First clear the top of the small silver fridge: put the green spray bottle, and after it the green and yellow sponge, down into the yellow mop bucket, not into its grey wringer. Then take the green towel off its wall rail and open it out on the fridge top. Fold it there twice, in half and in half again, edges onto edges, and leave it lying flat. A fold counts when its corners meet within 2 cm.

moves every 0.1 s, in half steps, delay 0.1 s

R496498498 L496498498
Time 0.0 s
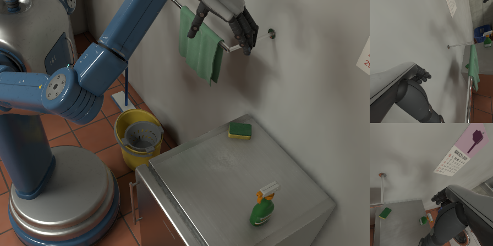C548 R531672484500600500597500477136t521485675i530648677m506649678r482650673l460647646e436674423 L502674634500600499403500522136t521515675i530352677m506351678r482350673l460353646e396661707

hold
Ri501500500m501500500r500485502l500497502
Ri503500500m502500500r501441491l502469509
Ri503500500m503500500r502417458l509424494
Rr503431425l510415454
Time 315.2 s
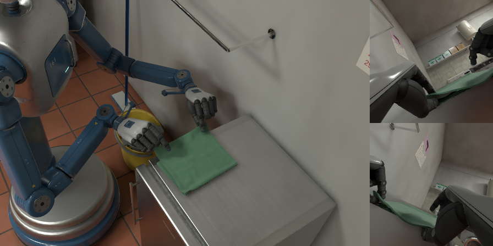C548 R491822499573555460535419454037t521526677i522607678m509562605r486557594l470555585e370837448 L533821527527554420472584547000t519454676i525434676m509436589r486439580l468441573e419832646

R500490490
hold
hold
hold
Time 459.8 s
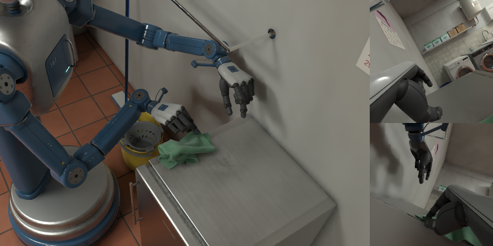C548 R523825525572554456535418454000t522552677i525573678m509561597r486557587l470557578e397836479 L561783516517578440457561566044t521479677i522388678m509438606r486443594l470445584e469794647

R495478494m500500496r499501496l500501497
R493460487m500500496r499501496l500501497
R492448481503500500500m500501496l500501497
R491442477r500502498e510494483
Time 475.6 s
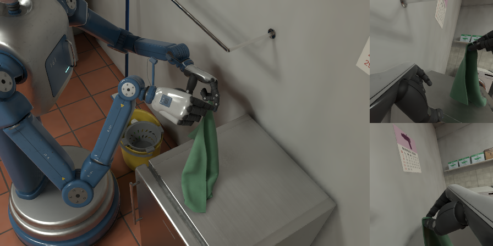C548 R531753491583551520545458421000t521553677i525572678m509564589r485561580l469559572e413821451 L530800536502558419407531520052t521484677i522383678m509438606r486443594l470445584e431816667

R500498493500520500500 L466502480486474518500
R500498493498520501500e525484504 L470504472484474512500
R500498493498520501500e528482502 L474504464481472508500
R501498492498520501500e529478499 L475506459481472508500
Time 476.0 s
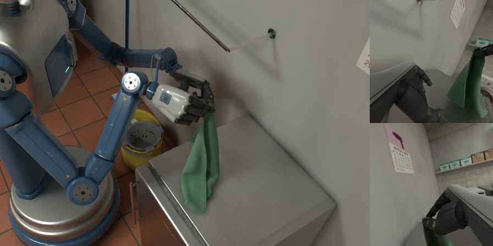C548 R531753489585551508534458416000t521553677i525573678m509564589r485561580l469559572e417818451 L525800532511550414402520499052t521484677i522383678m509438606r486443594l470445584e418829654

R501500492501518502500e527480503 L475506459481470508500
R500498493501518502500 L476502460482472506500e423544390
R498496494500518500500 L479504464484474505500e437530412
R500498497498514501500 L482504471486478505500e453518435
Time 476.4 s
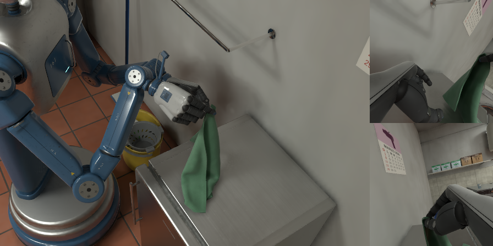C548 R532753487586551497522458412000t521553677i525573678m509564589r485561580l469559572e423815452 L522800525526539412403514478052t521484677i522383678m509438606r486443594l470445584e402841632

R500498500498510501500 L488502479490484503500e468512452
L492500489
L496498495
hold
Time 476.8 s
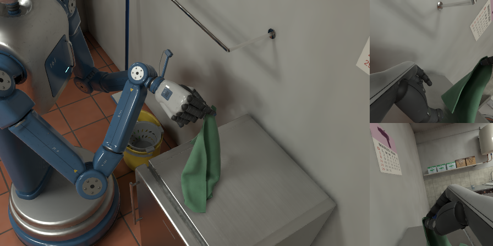C548 R532753487585552492517457411000t521553677i525573678m509564589r485561580l469559572e425814455 L520801521534534412406510468052t521484677i522383678m509438606r486443594l470445584e394844622

hold
hold
hold
hold
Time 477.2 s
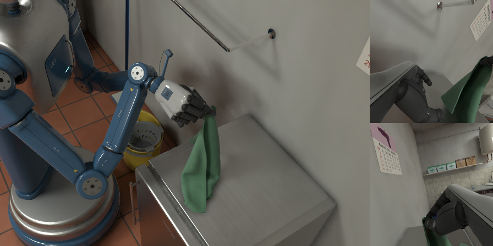C548 R532753487585552492517457411000t521553677i525573678m509564589r485561580l469559572e425814455 L520801521533534412406510468052t521484677i522383678m509438606r486443594l470445584e394843622

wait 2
R501498502502492499500 L497498502e509498509
R507498503502484499500 L496498505e512494521
R511498502503474500500 L497498510e517492530
R512498503503468500500 L498496511e516492533
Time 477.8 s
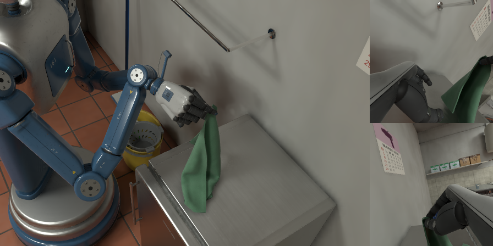C548 R533753487586552496522458412000t521553677i525573678m509564589r485561580l469559572e424814453 L520801522533534412406510468052t521484677i522383678m509438606r486443594l470445584e394843624

R514500505504464499500 L498498514e513494528
R515500507503464498500 L498496514e507496520
R515500507503462498500 L496498515e503498515
R515498507504462499500 L497498512e502498513
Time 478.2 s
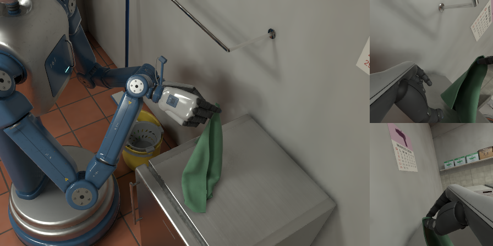C548 R537753490583552519544459420000t521553677i525573678m509564589r485561580l469559572e419814444 L520800525533534412406510468052t521484677i522383678m509438606r486443594l470445584e396842630

R515498504506462498500 L497498512e502498513
R516498505506462498500 L498498514e502496513
R516500505503462498500 L496498515e501498514
R517498507503462498500 L496498515e499498513
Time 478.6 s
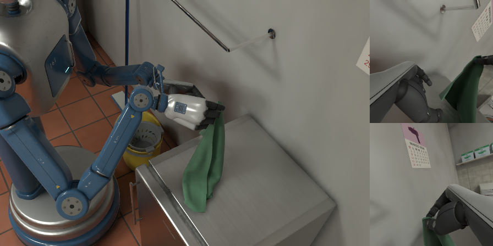C548 R541754493575551541563462433000t521553677i525573678m509564589r485561580l469559572e414812433 L520801527533534412406510468052t521484677i522383678m509438606r486443594l470445584e396842632

R517498507504462499500 L498498514e501498512
R516496505506464498500 L498498514e501496512
R512498503504472499500 L498498511e503498510
R507498503503480498500 L496498508e502498506
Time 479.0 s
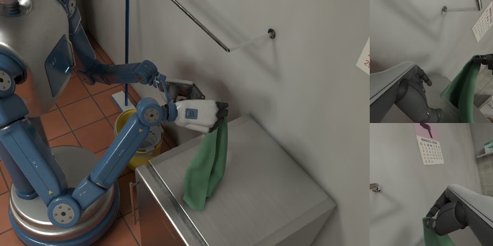C548 R544754495563550560578463450000t521553677i525572678m509564589r485561580l469559572e411806422 L519801530533534412406510468052t521484677i522383678m509438606r486443594l470445584e395841635

R501496502502488499500 Le504500502
hold
R498496501
hold
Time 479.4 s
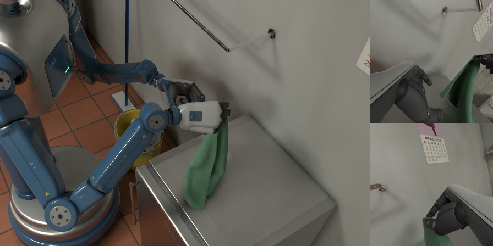C548 R545754495558550564581463455000t521553677i525572678m509564589r485561580l469559572e411803417 L519801531533534412406510468052t521484677i522383678m509438606r486443594l470445584e394841636

hold
hold
R497498502 L498498501
R498498504
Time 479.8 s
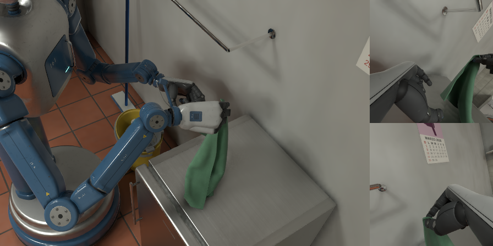C548 R545754495558549564581463455000t521553677i525572678m509564589r485561580l469559572e411803418 L519801531533534412406510468052t521484677i522383678m509438606r486443594l470445584e395841636

hold
hold
hold
hold
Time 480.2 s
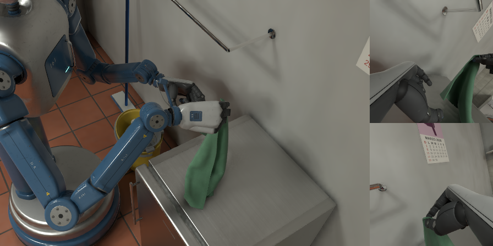C548 R545754496558549564581463455000t521553677i525572678m509564589r485561580l469559572e411803418 L519801531533534412406510468052t521484677i522383678m509438606r486443594l470445584e395841636

hold
hold
hold
hold
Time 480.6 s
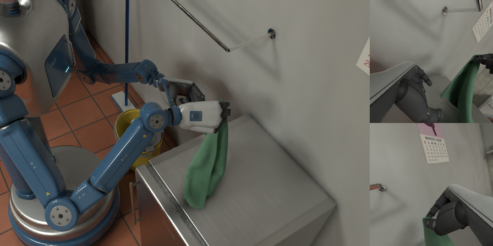C548 R545754496558549564581463455000t521553677i525572678m509564589r485561580l469559572e411803418 L519801531533534412406510468052t521484677i522383678m509438606r486443594l470445584e395841636

hold
hold
hold
hold
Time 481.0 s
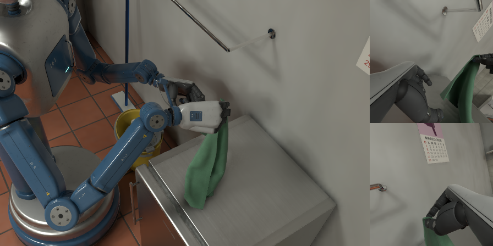C548 R545754496558549564581463455000t521553677i525572678m509564589r485561580l469559572e411803418 L519801531533534412406510468052t521484677i522383678m509438606r486443594l470445584e395841636

hold
hold
hold
hold
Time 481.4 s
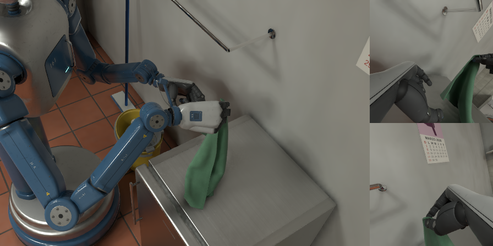C548 R545754496558549564581463455000t521553677i525572678m509564589r485561580l469559572e411803418 L519801531533534412406510468052t521484677i522383678m509438606r486443594l470445584e395841636

hold
hold
hold
hold
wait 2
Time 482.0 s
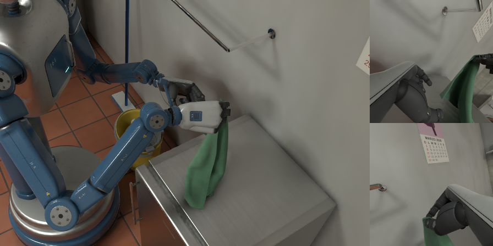C548 R545754496558549564581463455000t521553677i525572678m509564589r485561580l469559572e411803418 L519801531533534412406510468052t521484677i522383678m509438606r486443594l470445584e395841636

hold
hold
hold
hold
hold
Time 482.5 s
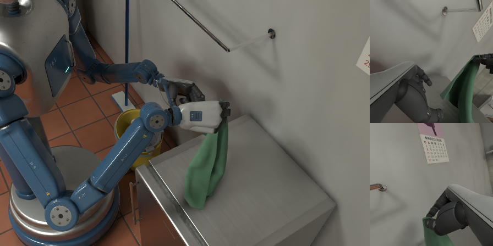C548 R545754496558549564581463455000t521553677i525572678m509564589r485561580l469559572e411803418 L519801531533534412406510468052t521484677i522383678m509438606r486443594l470445584e395841636

hold
hold
hold
hold
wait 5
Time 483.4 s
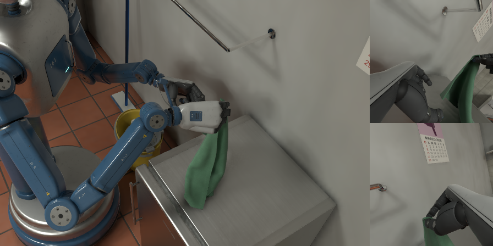C548 R545754496558549564581463455000t521553677i525572678m509564589r485561580l469559572e411803418 L519801531533534412406510468052t521484677i522383678m509438606r486443594l470445584e395841636

hold
hold
hold
hold
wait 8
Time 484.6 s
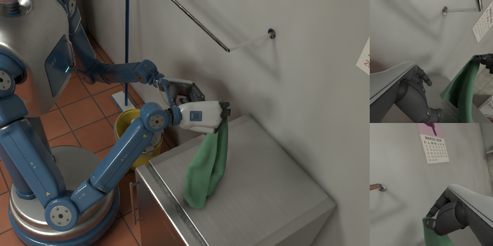C548 R545754496558549564581463455000t521553677i525572678m509564589r485561580l469559572e411803418 L519801531533534412406510468052t521484677i522383678m509438606r486443594l470445584e395841636

hold
hold
hold
hold
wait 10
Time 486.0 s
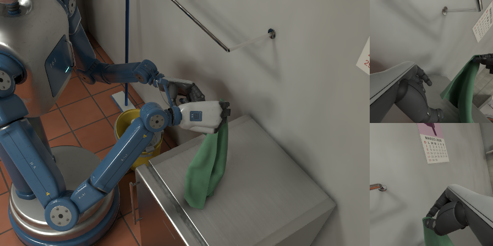C548 R545754496558549564581463455000t521553677i525572678m509564589r485561580l469559572e411803418 L519801531533534412406510468052t521484677i522383678m509438606r486443594l470445584e395841636

hold
hold
hold
hold
hold
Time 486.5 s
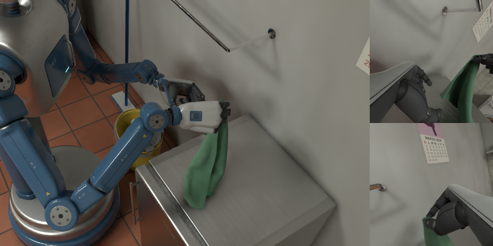C548 R545754496558549564581463455000t521553677i525572678m509564589r485561580l469559572e411803418 L519801531533534412406510468052t521484677i522383678m509438606r486443594l470445584e395841636

hold
hold
hold
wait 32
L499498498500498500500t500498500
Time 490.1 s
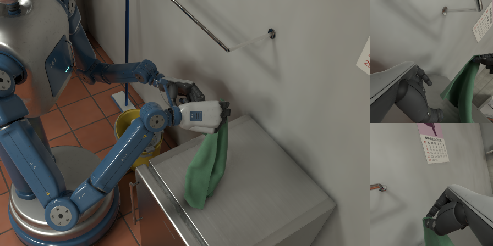C548 R545754496558549564581463455000t521553677i525572678m509564589r485561580l469559572e411803418 L519801531533534412406510468052t521484677i522383678m509438606r486443594l470445584e395841636

L501500487500492500500t500494500i500504500e492508459
L503504470500484500500t500494500i500505500e486514433
L507508455500478500500i500505500e484516410
L510508449499474498500e486514402
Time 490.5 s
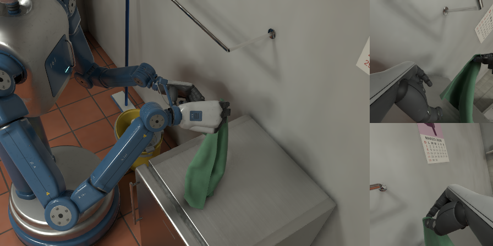C548 R545754496558549564581463455000t521553677i525572678m509564589r485561580l469559572e411803418 L520801527539534415408510462045t521479677i522387678m509438606r486443594l470445584e393842630

L513506453499476498500t501490499i501510499m500500497r500500497l501499498e497508418
L516502461500480500500t500499500i500502500m500500499r500500499l501500500e516502444
L521502470500486500500t500497500i500503500m500500501r500500501e532498469
L522500476500490500500t499502500i499499500m500500502r500500501e542496482
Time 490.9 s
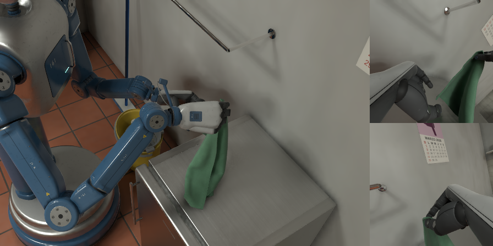C548 R545754496558549564581463455000t521553677i525572678m509564589r485561580l469559572e411803418 L524803518552534421415510448037t522474676i522393678m509438604r486443593l470445583e392844614

L525500480500490500500t500490499i500511499m500500498r500500498l500499499e547494490
L525498480500490500500t500499500i499500500m499500500r499500500l500500501e551492493
L524500478500490500500t500498501i500501501m500500501r500500501l500500501e552490497
L522500482500492500500t500495500i500505500m500500501r500499500l501500500e549490499
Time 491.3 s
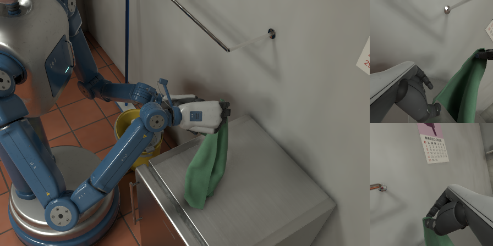C548 R545754496558549564581463455000t521553677i525572678m509564589r485561580l469559572e411803418 L530803514557534425419510443031t521470676i521397678m508438605r486443593l470445584e400843612

L512498489t501484497i502516497m500500496r500500496l501500496e534492500
Lt500499500i500501500m500499500r499500500l500500501e517496500
Lt500507501i499494501m500500502r500500502l500500502
Lm500500503
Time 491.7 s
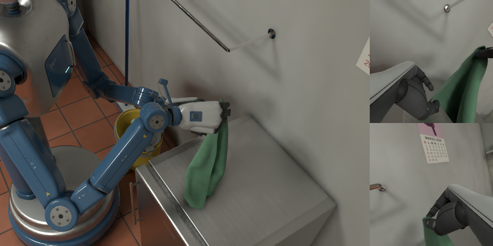C548 R545754496558549564581463455000t521553677i525572678m509564589r485561580l469559572e411803418 L532803511559534427420510440017t522460675i523406676m509438603r486443591l470445582e406842612

hold
Lt500501500
L500498503
L501498504
hold
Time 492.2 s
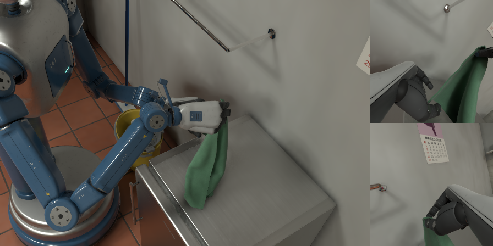C548 R545754496558549564581463455000t521553677i525572678m509564589r485561580l469559572e411803418 L532803512559534427420510440031t521470677i522398678m509438606r486443594l470444585e406842612

hold
hold
hold
hold
hold
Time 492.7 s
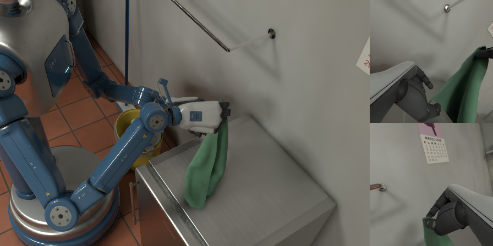C548 R545754496558549564581463455000t521553677i525572678m509564589r485561580l469559572e411803418 L533803512559534427420510440031t521470677i522398678m509438606r486443594l470444585e406842612

hold
hold
hold
hold
hold
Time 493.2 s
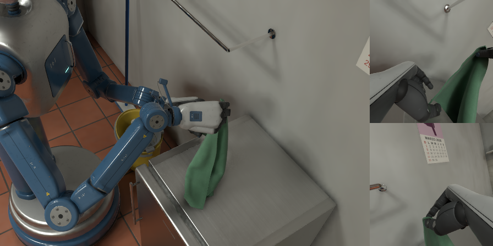C548 R545754496558549564581463455000t521553677i525572678m509564589r485561580l469559572e411803418 L533803512559534427420510440031t521470677i522398678m509438606r486443594l470444585e406842612

hold
hold
hold
hold
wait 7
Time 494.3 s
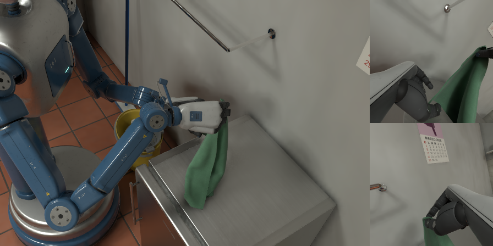C548 R545754496558549564581463455000t521553677i525572678m509564589r485561580l469559572e411803418 L533803512559534427420510440031t521470677i522398678m509438606r486443594l470444585e406842612

hold
hold
hold
hold
hold
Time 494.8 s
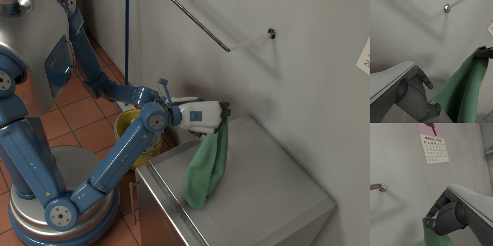C548 R545754496558549564581463455000t521553677i525572678m509564589r485561580l469559572e411803418 L533803512559534427420510440031t521470677i522398678m509438606r486443594l470444585e406842612

hold
hold
hold
hold
hold
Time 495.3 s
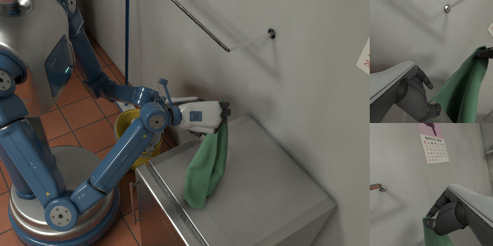C548 R545754496558549564581463455000t521553677i525572678m509564589r485561580l469559572e411803418 L533803512559534427420510440031t521470677i522398678m509438606r486443594l470444585e406842612

hold
hold
hold
hold
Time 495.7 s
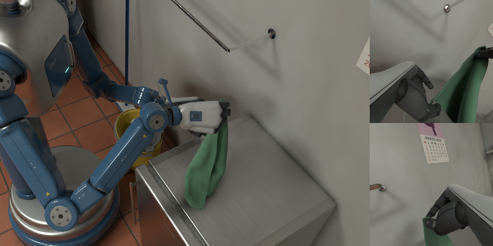C548 R545754496558549564581463455000t521553677i525572678m509564589r485561580l469559572e411803418 L533803512559534427420510440031t521470677i522398678m509438606r486443594l470444585e406842612

hold
hold
hold
hold
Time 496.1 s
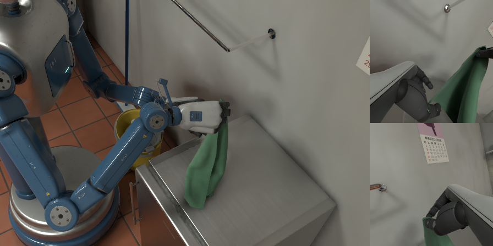C548 R545754496558549564581463455000t521553677i525572678m509564589r485561580l469559572e411803418 L533803512559534427420510440031t521470677i522398678m509438606r486443594l470444585e406842612

hold
hold
hold
hold
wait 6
